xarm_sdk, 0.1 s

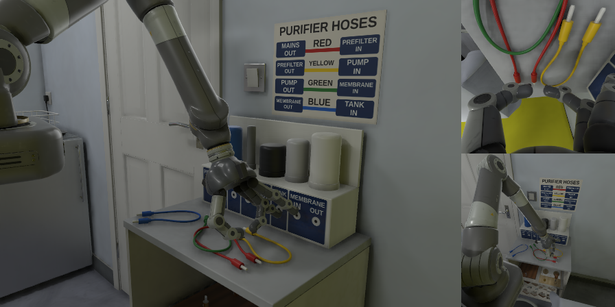R 507 -150 54, 10 -42 -90, 100 3 9, 18, tips 0 -22 157, 30 124 157, 0 20 160, -30 125 157. Camera 40 -728 394, 57 79 -21, 81 -59 0
arm.set_servo_cartesian([506.5, -150.5, 54.0, 174.2, 24.8, 89.5])
arm.set_gripper_position(101)
arm.move_thumb(0.0, -21.7, 157.4)
arm.move_index(30.3, 124.5, 157.3)
arm.move_middle(0.0, 19.6, 159.9)
arm.move_ring(-30.3, 124.7, 156.7)

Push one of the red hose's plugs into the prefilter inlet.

arm.set_servo_cartesian([505.2, -150.8, 48.0, 174.2, 24.8, 89.8])
arm.set_gripper_position(100)
arm.move_thumb(0.0, -22.5, 157.8)
arm.move_index(30.3, 124.4, 157.4)
arm.move_middle(0.0, 19.5, 159.9)
arm.move_ring(-30.3, 125.0, 156.4)
